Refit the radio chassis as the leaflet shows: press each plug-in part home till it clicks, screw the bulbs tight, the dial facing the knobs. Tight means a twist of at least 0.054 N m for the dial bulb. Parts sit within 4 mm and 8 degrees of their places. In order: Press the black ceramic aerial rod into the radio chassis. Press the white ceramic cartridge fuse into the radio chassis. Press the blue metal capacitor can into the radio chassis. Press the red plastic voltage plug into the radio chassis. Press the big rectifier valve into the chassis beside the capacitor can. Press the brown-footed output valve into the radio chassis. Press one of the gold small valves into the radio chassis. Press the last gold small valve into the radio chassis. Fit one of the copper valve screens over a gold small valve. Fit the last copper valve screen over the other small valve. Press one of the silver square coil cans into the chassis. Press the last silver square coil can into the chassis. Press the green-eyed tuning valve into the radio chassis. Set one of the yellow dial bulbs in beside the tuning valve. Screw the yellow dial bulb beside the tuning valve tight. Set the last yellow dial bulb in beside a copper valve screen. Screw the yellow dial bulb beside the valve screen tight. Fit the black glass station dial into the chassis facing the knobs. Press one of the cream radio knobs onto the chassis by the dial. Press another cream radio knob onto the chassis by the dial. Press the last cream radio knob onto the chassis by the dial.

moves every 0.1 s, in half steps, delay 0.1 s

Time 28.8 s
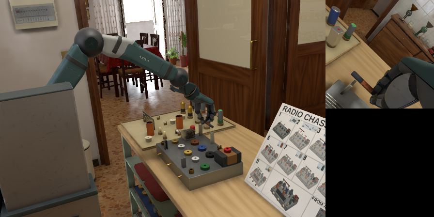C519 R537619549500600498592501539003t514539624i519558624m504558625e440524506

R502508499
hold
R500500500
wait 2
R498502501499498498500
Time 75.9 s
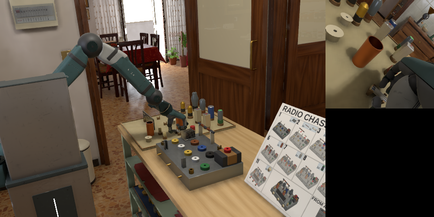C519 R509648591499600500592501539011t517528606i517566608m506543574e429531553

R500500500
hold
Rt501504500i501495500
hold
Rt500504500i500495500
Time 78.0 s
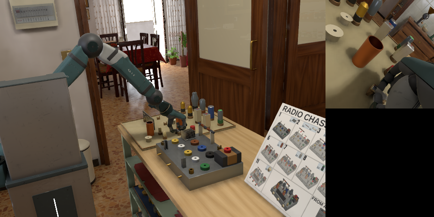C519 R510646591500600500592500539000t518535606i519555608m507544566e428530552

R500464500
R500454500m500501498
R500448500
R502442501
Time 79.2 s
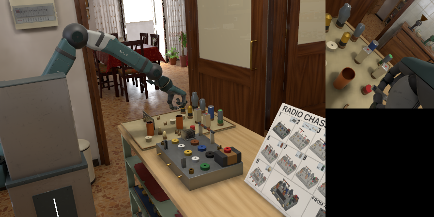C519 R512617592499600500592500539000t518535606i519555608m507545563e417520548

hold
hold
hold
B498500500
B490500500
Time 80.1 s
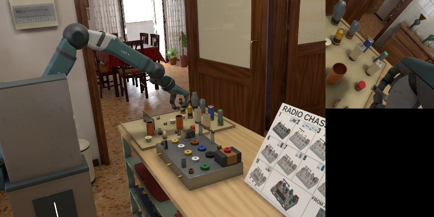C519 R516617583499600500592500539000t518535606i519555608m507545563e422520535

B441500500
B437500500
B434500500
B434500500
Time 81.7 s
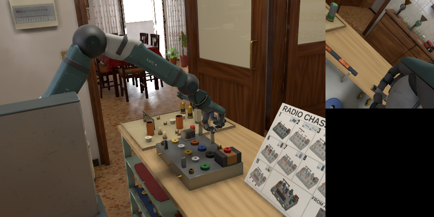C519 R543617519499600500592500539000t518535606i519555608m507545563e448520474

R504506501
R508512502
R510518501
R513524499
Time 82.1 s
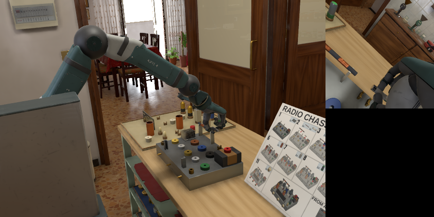C519 R545619519499600500592500539000t518535606i519555608m507545563e450521474

R516530500
R518534501500502498500
R516538500
R512540501
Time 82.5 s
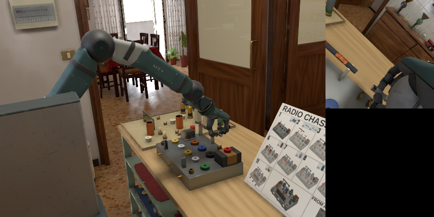C519 R548625519500600500592500538000t518535606i519555608m507545563e455525476

R508536502
R502532499
R500522498
R500516500
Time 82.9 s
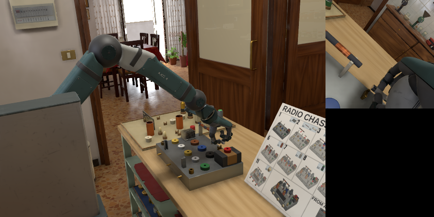C519 R550633519500600500593500538000t518535606i519555608m507545563e458529477

R500508500
hold
hold
hold
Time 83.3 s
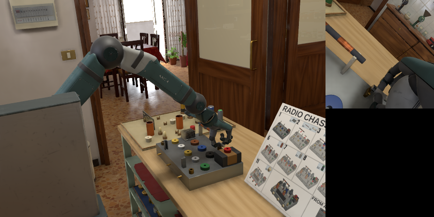C519 R550634519500600500593500538000t518535606i519555608m507545563e459529477

hold
R500502500
R500506500
R501506502
R501506502
R500506500
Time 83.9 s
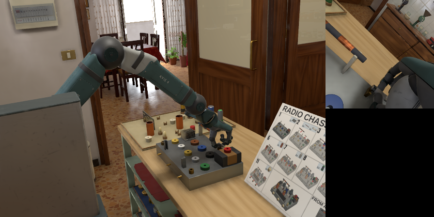C519 R550635519500600500593500538000t518535606i519555608m507545563e460530478

hold
hold
hold
hold
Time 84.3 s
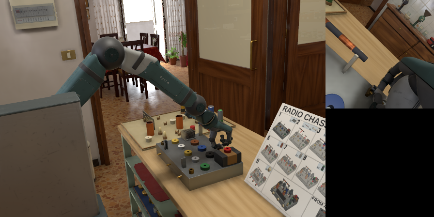C519 R550636519500600500593500538000t518535606i519554607m507545563e460530478

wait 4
R500500500
R498500499
R498502499
hold
R498504500
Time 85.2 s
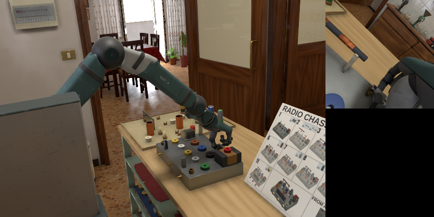C519 R550636519500600500593500538000t518535606i519554607m507545563e460530478

hold
R498504500
R498506500
hold
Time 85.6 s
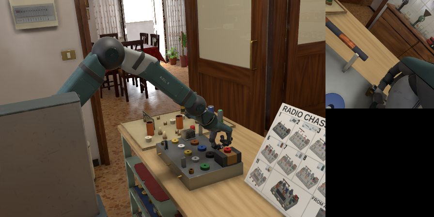C519 R550636519500600500593500538000t518535606i519554607m507545563e460530478

R500500500
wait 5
R498500500t500505498i501494497
Rt501508496i502491495
hold
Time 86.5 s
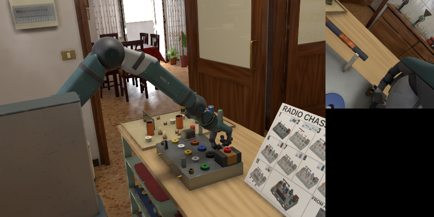C519 R550636519500600500593500538000t518535606i519555607m507545563e460530478

Rt501509496i501490495
hold
R498502501
hold
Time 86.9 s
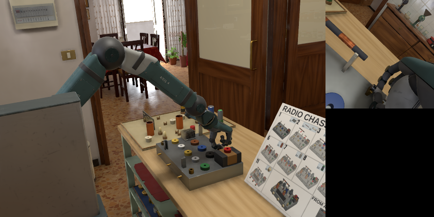C519 R550636519500600500593500538000t518535606i521554608m507545563e460530478

R500502500
hold
R500504500
hold
R500504502
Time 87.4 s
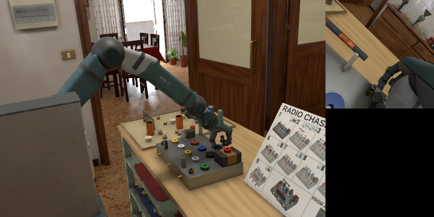C519 R550636519500600500593500538000t518535605i521554608m507545563e460530478

R499506502
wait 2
R500506500
R500508500
hold
R500500500
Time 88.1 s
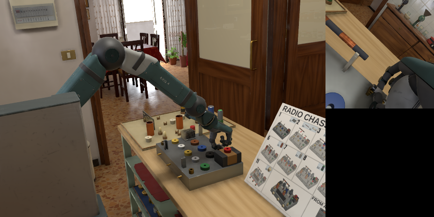C519 R550637519500600500593500538000t518535605i521554608m507545563e460530478

hold
hold
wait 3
Rt501508497i500490494
hold
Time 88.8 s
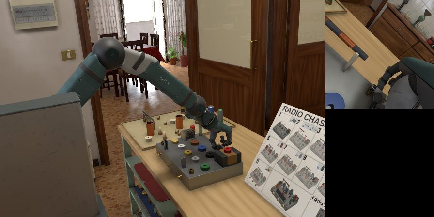C519 R550637519500600500593500538000t518535606i521554608m507545563e460530478

hold
R498500501
R498498501
hold
R498496501
hold
R498496501
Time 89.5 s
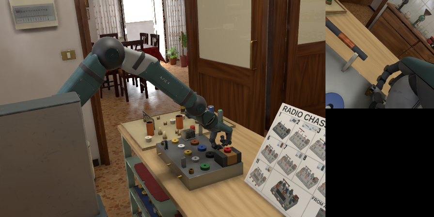C519 R550636518500600500593500538000t519535606i522554608m507545563e460530478

hold
hold
hold
hold
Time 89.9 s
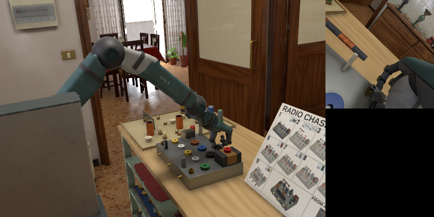C519 R550636518500600500593500538000t519535606i522554608m507545563e460530478

Rt501508496i499489492
hold
hold
Ri502490494
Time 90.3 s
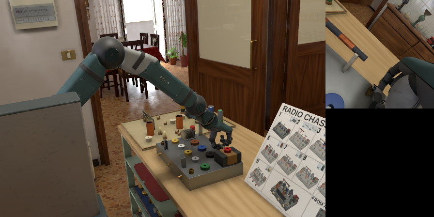C519 R550636519500600500593500538000t518535606i519554607m507545563e460530478

hold
R498496499500500500500
R498494499
hold
R500494500
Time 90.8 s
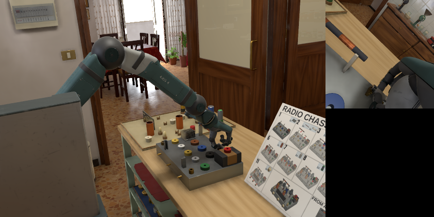C519 R549636519500600500593500538000t518535606i519554608m507545563e459529478

R502494501
hold
R502498501
hold
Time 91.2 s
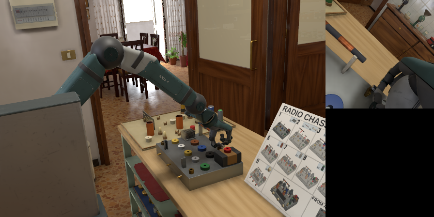C519 R550635519500600500593500538000t518535606i519554608m507545563e459529477

hold
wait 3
R500502500
R500504500
R500506500
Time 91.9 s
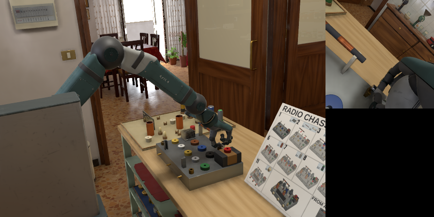C519 R550635519500600500593500538000t518535606i519554608m507545563e459530478

hold
R498504500
hold
R500504500
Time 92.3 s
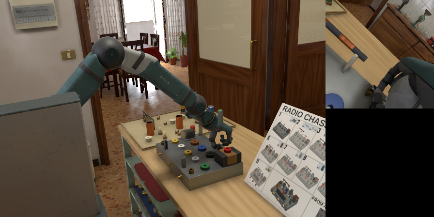C519 R550636519500600500593500538000t518535606i519554608m507545563e460530478

hold
R500504500
R500506500
hold
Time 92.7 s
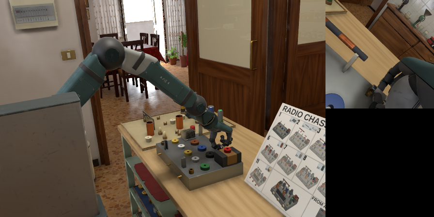C519 R550636519500600500593500538000t518535606i519554607m507545563e460530478

R500506500
R500508500
hold
R500500500
hold
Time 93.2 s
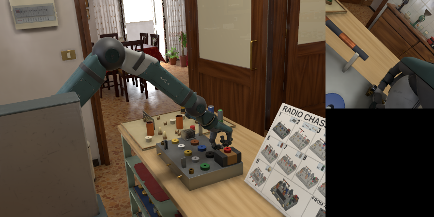C519 R550637519500600500593500538000t518535606i519553607m507545563e460530478

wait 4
Rt500506498i501493496
Rt500502500i500497499
Rt500499500i500501500
Rt501497500i500503500
Rt500495500i499505500
Rt500494501i499508500m500499505
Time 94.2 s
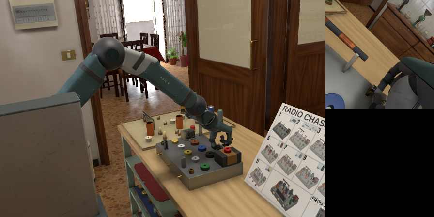C519 R550637519500600500593500538003t519532606i519556607m507545563e460530478

Rt499497500m500498507
Rt499501500m500498508
Ri500501500m500500506
Rt500502500m500501504
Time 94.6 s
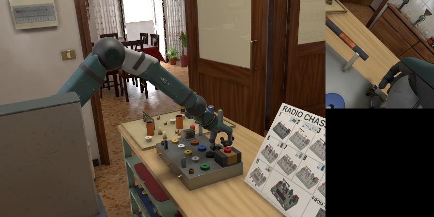C519 R550637519500600500593500538009t518529607i518563608m507542570e460530478

Rm500501503
hold
hold
R498492500
R498484500
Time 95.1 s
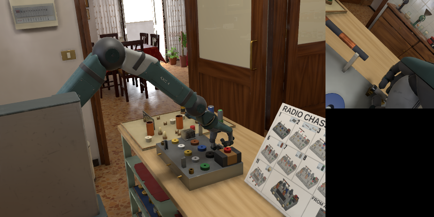C519 R550637519500600500593500538008t518530607i518563608m507543574e460530478

R498478500
R500480500
R500488500
hold
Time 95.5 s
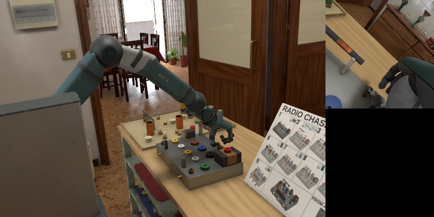C519 R550633519500600500593500538008t518530607i518563608m507543574e458528477

hold
Rt500505500i500495500
hold
Ri501495500
Ri501495500
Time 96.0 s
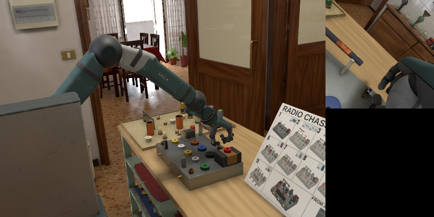C519 R550632519500600500593500538002t518534607i518559608m507543574e458528477

Rt500501500i501495500
Rt500502500i500495500
Rt500502500i500495500
Rt500503500
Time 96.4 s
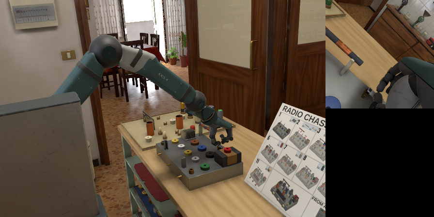C519 R550632519500600500593500538000t518536607i519553608m507543574e458528477

Rt500503500
Rt500504500
Rt500505500
Rt500502498i500498498
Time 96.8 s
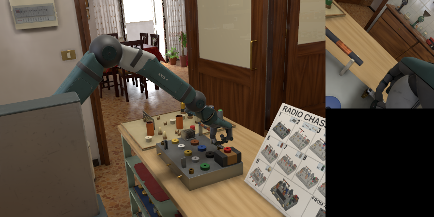C519 R550632519500600500593500538000t518540607i519552609m507543574e458528477

Rt501504497i501495497m500500498
Rt501507495i502492495m500500497
R499502498t501508495i502492495m500500497
R499506498t501508495m500500497
R500506500m500500497
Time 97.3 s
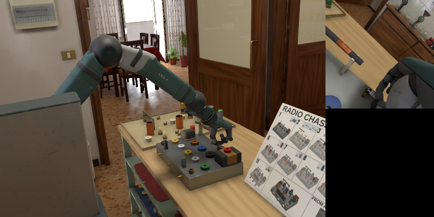C519 R549633518500600500593500538000t518540606i519550607m507544571e458528477

R500506500m500500497
R500504500m500500497
R498506500m500500497
Rm500500497
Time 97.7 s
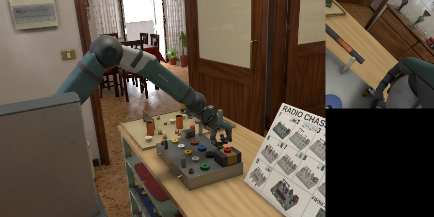C519 R549634519500600500593500538000t518540606i519550607m507544567e459529477

R498508500m500500497
hold
R498510500m500501498
hold
R498512500
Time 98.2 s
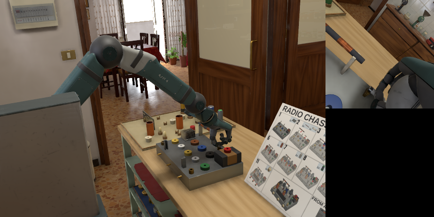C519 R549634519500600500593500538000t518540606i519550607m507544563e459529477

hold
R498512500
R498512500
R498512500
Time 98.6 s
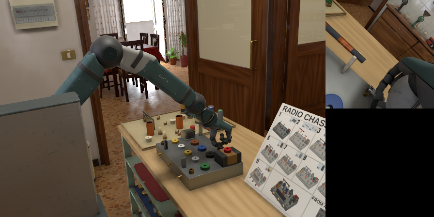C519 R549634519500600500593500538000t518540605i519550607m507545563e459529477

R498512500
R498512500
R498514500
hold
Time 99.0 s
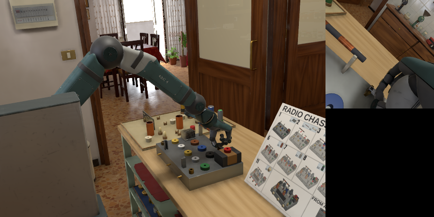C519 R549635519501600500593499538000t518540605i519550606m507545563e459529477

R498516500
hold
R498518500
R498520500
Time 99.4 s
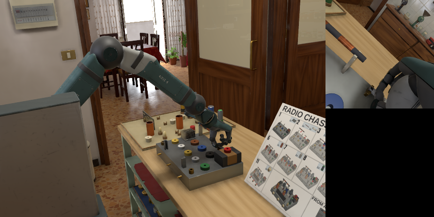C519 R549635519501600501593499538000t518540605i520550606m507545563e459529477

hold
R501502502500500500500
R500502502500500502500
hold
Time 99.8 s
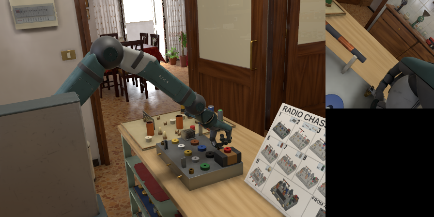C519 R550635519500600501593499538000t518540605i519550606m507545563e459529477

hold
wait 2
R497494497
R497482497t500501499i500501499m500500502
R500464500t499488501i498515501m499499507
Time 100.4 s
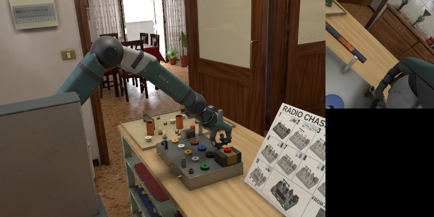C519 R549634519500600500593500538000t518540606i519550607m507545563e458528477

R502454501t499481502i498519501m499500507
R502446501498498501500t499482502i497520501m500500504
R501438502m500500505
R499434504t500495499i499506500
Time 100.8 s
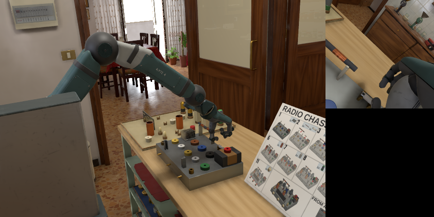C519 R549624519500600500592501538020t517522607i517571608m506544570e454524475

R497434505
R498440508500498500500
R500452508m500500501
R500464508
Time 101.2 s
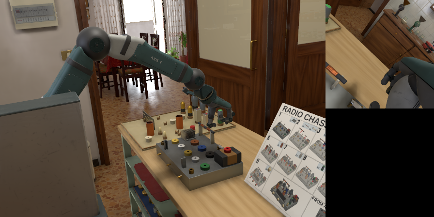C519 R549610520500600500592500539025t517519606i516574608m506544574e450521474

R499472506
R499484504
hold
hold
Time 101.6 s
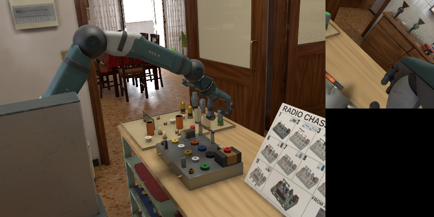C519 R549605521500600500592501539025t517519606i516574608m506544574e449520474

hold
hold
Rt500498504i500503506m500500504
Rt502491513i500513514m499501520
Rt501480517i502524516m498522542
